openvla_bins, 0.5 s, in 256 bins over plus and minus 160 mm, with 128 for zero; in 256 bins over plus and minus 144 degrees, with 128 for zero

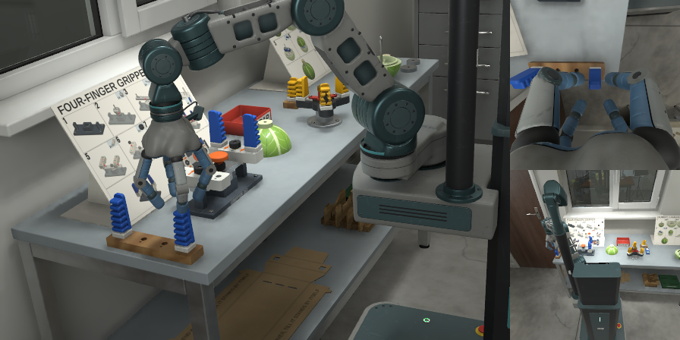R -144 50 1366, 8 91 40, 28 36 -89, 54, tips 0 -37 157, 36 0 158, 0 36 157, -37 0 157. Base. Camera 706, -9 -91 -40

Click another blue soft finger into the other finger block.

131 157 141 128 128 128 86 128 128 128 128 128 128 128 128 128 128 128 128 128 128 128
